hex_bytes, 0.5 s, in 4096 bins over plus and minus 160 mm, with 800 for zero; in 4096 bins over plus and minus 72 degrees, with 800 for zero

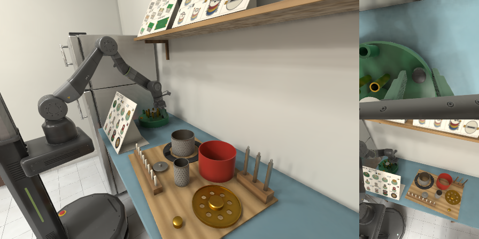R -141 439 1154, 18 98 10, 49 0 -87, 46. Base. Camera 520, -2 39 92, 100 4 0

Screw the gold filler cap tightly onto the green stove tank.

7B1A475D980F8027B9954800800800
